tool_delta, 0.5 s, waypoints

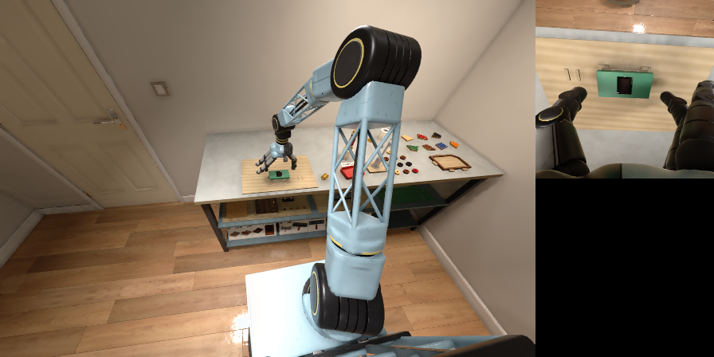R 67 699 705, -1 100 -1, -99 -1 -11, 129, tips 0 -78 177, 30 120 161, 0 74 179, -30 120 161. Camera 804, 0 75 67, 100 0 0

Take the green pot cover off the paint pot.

R500502507499499500503t500499500i500505496m500503500r500505496
